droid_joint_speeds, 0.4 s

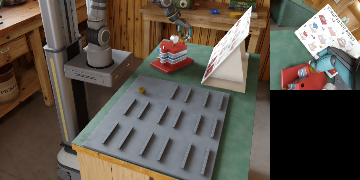R joints -76 1 -50 115 -20 29 33, 462 182 120, 1 1 -100, 99 15 1, 0, tips 22 39 101, 18 43 103, 2 52 105. Torso joints 490. Base. Camera 728 -1112 657, -32 77 -55, 92 38 -1

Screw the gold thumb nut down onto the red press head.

[0.00, -0.01, 0.00, 0.00, -0.02, 0.00, 0.01, 1.00, 0.000, 0.000, 0.000, 0.001, -0.006, -0.001, 0.000, -0.004, -0.002, 0.000, 0.000, 0.000, 0.000]
